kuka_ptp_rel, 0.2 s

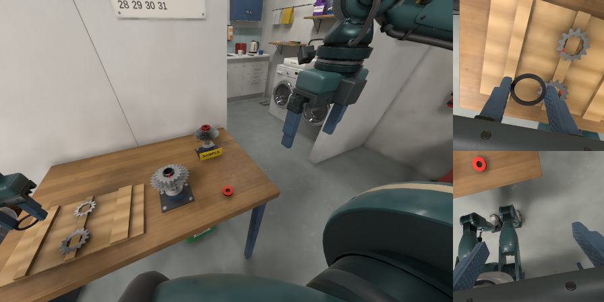R joints 0 113 35 125 -51 102 -134, 279 -309 300, 0 0 -100, 0 -100 0, 110. L joints 102 58 -104 94 -84 86 35, 485 327 108, 0 0 -100, 0 -100 0, 44. Torso joints 326. Base. Camera 107 -36 466, 71 -33 -62, -42 -91 0

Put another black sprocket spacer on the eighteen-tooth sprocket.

R: PTP_REL {A1 -0.03, A2 0.05, A3 0.01, A4 -0.01, A5 0.02, A6 -0.04, A7 0.00}
L: PTP_REL {A1 0.93, A2 -3.82, A3 1.59, A4 0.82, A5 1.35, A6 1.68, A7 4.69}
L: GRIP(38.8)
